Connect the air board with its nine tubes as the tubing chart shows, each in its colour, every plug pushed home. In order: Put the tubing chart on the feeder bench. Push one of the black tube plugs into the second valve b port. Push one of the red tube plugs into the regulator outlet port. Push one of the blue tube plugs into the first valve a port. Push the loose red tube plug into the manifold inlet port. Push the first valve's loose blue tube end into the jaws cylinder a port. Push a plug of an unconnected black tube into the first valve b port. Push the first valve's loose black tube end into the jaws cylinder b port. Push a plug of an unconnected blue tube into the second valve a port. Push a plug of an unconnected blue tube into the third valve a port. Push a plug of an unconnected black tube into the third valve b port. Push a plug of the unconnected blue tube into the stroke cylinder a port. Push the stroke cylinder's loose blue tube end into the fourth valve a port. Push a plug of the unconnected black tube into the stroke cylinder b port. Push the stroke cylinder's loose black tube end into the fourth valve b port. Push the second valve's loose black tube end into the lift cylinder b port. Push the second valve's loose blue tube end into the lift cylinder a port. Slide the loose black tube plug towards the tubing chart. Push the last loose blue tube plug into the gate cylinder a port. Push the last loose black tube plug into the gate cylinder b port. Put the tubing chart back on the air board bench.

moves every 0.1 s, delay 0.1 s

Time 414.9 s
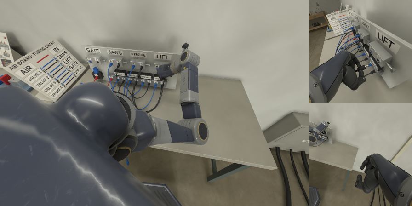C550 R644559193472590535531474592010t517529606i518564608m506544574r490540566l479539559e594567140 L518614400510590542598500478002t519466606i518442608m506454563r490456555l478458550e535599298 E550550

L499509521t501487493i503514491
L500504511t501488494i503513492
L500501503501500500500t501490495i502511493m500500499
Lt501492497i502510495
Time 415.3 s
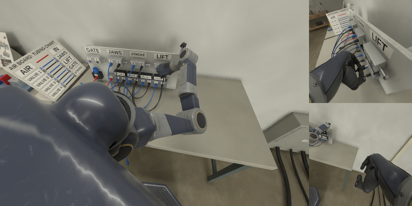C550 R644559192472590535531474592010t517529606i518564608m506544574r490540566l479539559e594567140 L518617407508591541598500481002t519466605i518442607m506454563r490456555l478458550e534595305 E550550

L499500499500500500500
hold
hold
hold
hold
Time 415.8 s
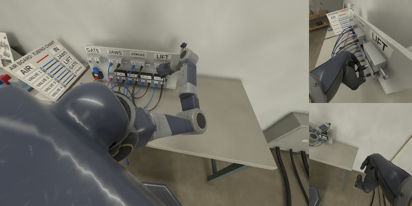C550 R644559193472590535531474592010t517529606i518564608m506544574r490540566l479539559e594567140 L518617407508591542598500481003t519466606i518442608m506455562r490456555l478458550e534595305 E550550

hold
L498503502
L497506504
L498505505
L499502504
